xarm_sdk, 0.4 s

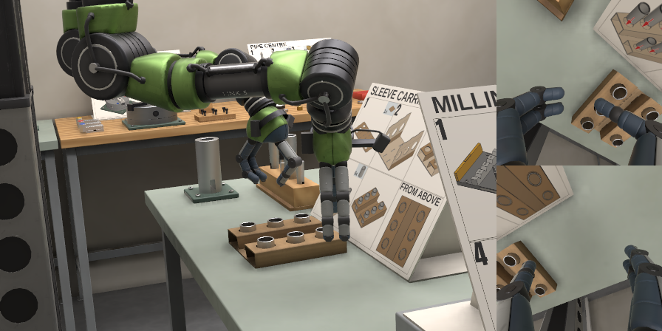R 376 -358 962, 0 0 -100, -34 -94 0, 126, tips 0 -75 145, 12 74 147, -12 74 147. L 369 -20 941, -1 1 -100, 56 -83 -2, 39, tips 0 29 129, 12 -27 131, -12 -28 130. Base. Camera -8 -1388 1284, 23 95 -21, 97 -25 -6
right.set_servo_cartesian([376.3, -357.7, 962.0, 179.8, 0.0, -20.1])
right.set_gripper_position(850)
right.move_thumb(0.0, -75.2, 145.3)
right.move_index(11.5, 73.9, 146.6)
right.move_middle(-11.5, 73.6, 146.6)
left.set_servo_cartesian([369.1, -19.7, 941.1, -179.0, 0.0, 33.7])
left.set_gripper_position(264)
left.move_thumb(0.0, 28.7, 129.4)
left.move_index(11.5, -27.4, 130.8)
left.move_middle(-11.5, -27.6, 130.5)
base.move(0.0, 0.0, 0.0)

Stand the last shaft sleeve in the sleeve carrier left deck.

right.set_servo_cartesian([376.9, -357.7, 961.9, 179.7, 0.0, -20.1])
right.set_gripper_position(848)
right.move_thumb(0.0, -75.9, 145.5)
right.move_index(11.5, 73.4, 147.2)
right.move_middle(-11.5, 73.6, 146.9)
left.set_servo_cartesian([325.9, 58.0, 951.7, -180.0, 0.1, 33.6])
left.set_gripper_position(269)
left.move_thumb(0.0, 28.7, 129.3)
left.move_index(11.5, -27.5, 130.7)
left.move_middle(-11.5, -28.1, 130.3)
base.move(0.1, 0.0, 0.0)
